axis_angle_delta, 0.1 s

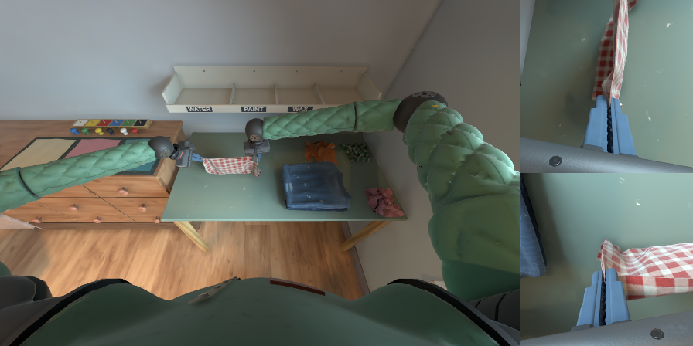R 718 18 980, 16 0 -99, -17 99 -2, 3. L 717 297 983, 43 -42 -80, -86 7 -50, 2. Base. Head 0 52. Camera 140 4 1620, 61 0 -79, 0 -100 0

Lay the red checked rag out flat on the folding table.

right position: -2.3 0.0 -1.8; rotation: -0.04 0.80 0.60 1.0; gripper: 0.1
left position: -2.3 0.0 -2.1; rotation: 0.11 -0.66 -0.74 2.1; gripper: 0.5
base: 0.0 0.0 0.0
